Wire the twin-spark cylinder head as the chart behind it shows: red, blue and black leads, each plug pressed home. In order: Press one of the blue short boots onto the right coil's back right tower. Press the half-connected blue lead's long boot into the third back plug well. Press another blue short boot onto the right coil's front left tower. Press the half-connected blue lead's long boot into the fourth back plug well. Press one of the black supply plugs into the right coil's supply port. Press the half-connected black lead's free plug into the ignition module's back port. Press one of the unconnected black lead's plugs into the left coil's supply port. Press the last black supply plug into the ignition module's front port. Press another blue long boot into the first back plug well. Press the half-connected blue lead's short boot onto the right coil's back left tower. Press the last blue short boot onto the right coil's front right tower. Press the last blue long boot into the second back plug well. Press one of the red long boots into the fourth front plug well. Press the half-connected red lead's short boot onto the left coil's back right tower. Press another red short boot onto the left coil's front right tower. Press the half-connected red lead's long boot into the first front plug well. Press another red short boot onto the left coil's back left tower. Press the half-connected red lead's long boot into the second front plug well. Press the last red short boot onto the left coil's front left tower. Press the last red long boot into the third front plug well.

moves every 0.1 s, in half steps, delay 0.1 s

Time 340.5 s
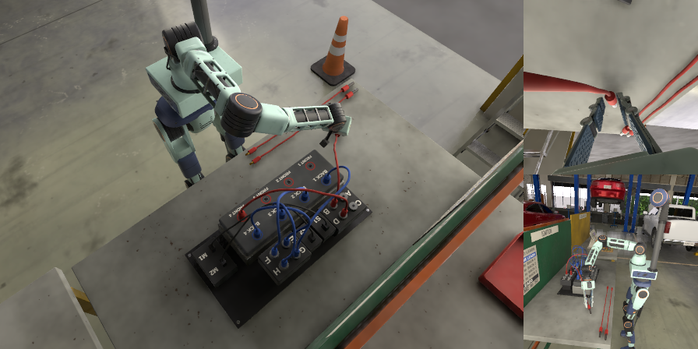C560 R575779461524587543406510533030e487678394

hold
R500500500500500500481
hold
hold
hold
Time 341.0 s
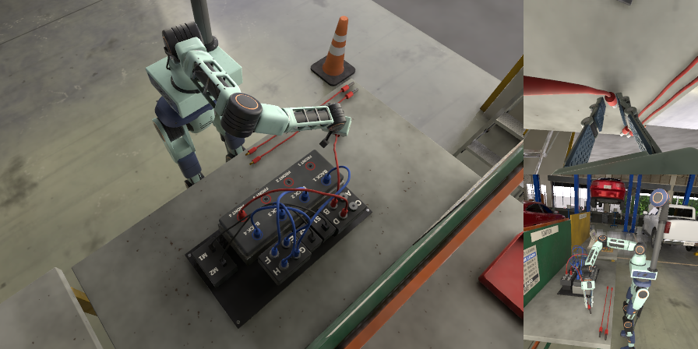C560 R575780461524587543406510533023e487678394

hold
hold
hold
hold
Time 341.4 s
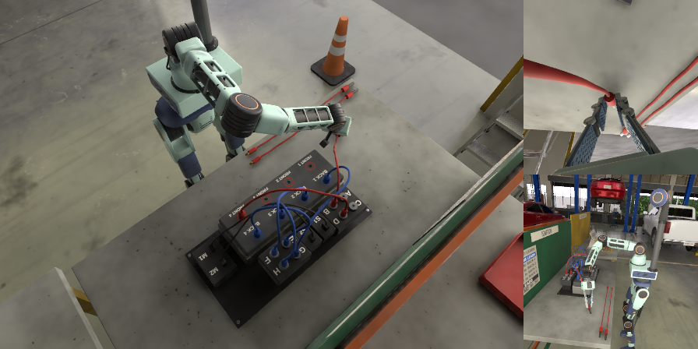C560 R575780461524587543406510533020e487678394

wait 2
R498490501499500498500
R498480501497500499500
R496468500496498500500
R494460501494496501500
